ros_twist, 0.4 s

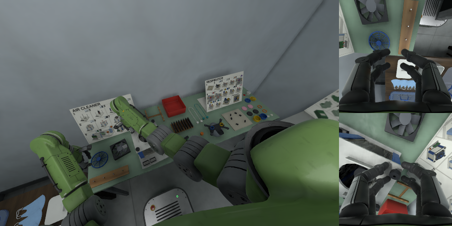R 593 73 170, 0 0 -100, 85 53 0, 25, tips 19 -21 147, 18 21 147, -18 20 146, -18 -20 147. L 442 340 212, 0 0 -100, -100 -7 0, 23, tips 19 20 147, 18 -20 146, -18 -20 146, -18 20 146. Base. Head -21 52. Camera 105 -25 888, 58 -22 -79, -35 -94 0

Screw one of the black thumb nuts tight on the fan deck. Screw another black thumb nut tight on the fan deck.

right_twist: {linear: {x: 0.001, y: -0.025, z: 0.045}, angular: {x: 0.00, y: 0.00, z: 0.74}}
right_gripper: {position: 0.026}
right_thumb: {thumb_x: 0.000, thumb_y: 0.000, thumb_z: 0.000}
right_index: {index_x: 0.000, index_y: 0.000, index_z: 0.000}
right_middle: {middle_x: 0.000, middle_y: 0.000, middle_z: 0.000}
right_ring: {ring_x: 0.000, ring_y: 0.000, ring_z: 0.000}
left_twist: {linear: {x: 0.003, y: -0.048, z: 0.000}, angular: {x: 0.00, y: 0.00, z: -0.04}}
left_gripper: {position: 0.025}
left_thumb: {thumb_x: 0.000, thumb_y: 0.000, thumb_z: 0.000}
left_index: {index_x: 0.000, index_y: 0.000, index_z: 0.000}
left_middle: {middle_x: 0.000, middle_y: -0.002, middle_z: 0.000}
left_ring: {ring_x: 0.000, ring_y: 0.002, ring_z: 0.000}
cmd_vel: {linear: {x: 0.000, y: 0.000}, angular: {z: 0.000}}
head: {pan: 0.00, tilt: 0.00}
